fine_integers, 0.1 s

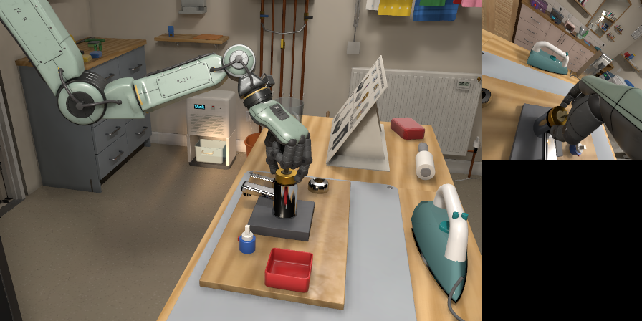R 681 -43 150, -1 0 -100, 73 -68 0, 26, tips 19 25 149, 20 88 150, 8 53 78, -13 49 70. Base. Camera 522 -963 607, 6 91 -42, 100 -6 0
68110,-4284,15004,-28758,-12594,106,2593,1936,2545,14858,2012,8822,14999,818,5273,7830,-1339,4950,7027,0,0,0

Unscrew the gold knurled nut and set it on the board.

68132,-4290,14995,-26700,-16619,-7,1119,2105,4206,14549,2162,7205,14701,818,5373,7630,-1339,5014,6860,8,0,1
